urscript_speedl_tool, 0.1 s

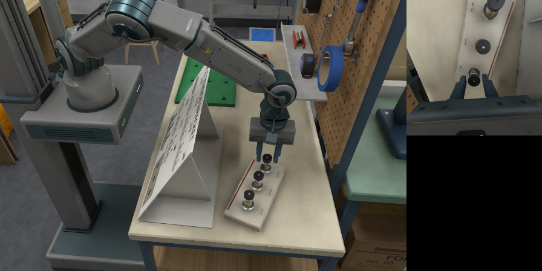R 168 648 638, 0 100 0, -99 0 14, 35. Base. Camera 1546, -1 66 75, 100 1 0

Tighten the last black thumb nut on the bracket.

speedl(in_tool([0.002, -0.002, -0.004, 0.01, 0.00, -2.08]), a=5)
rq_move(175)
set_base([0.000, 0.000, 0.00])
